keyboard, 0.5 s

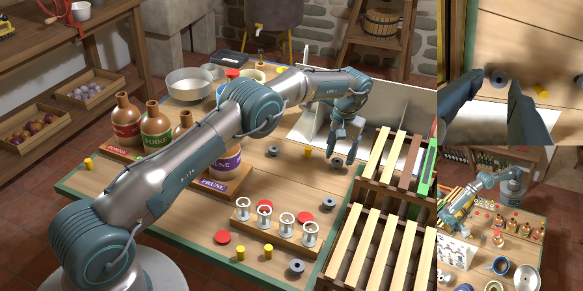R 314 781 950, -8 99 6, -83 -10 54, 48. Base. Camera 829, -3 61 79, 100 4 0

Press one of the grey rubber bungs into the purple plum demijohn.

> d2 f17 s2 x20
